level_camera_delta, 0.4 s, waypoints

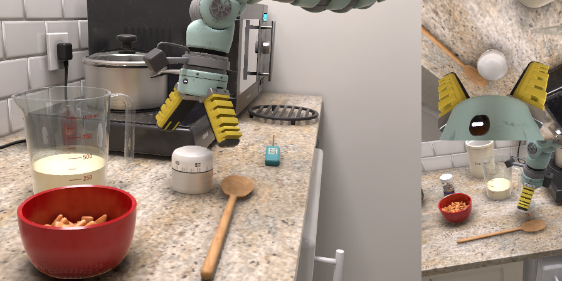R -18 177 692, -12 99 -12, -72 0 69, 87. Camera 256, 1 25 97, 100 -3 0

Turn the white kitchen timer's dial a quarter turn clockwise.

R496524498500500501500
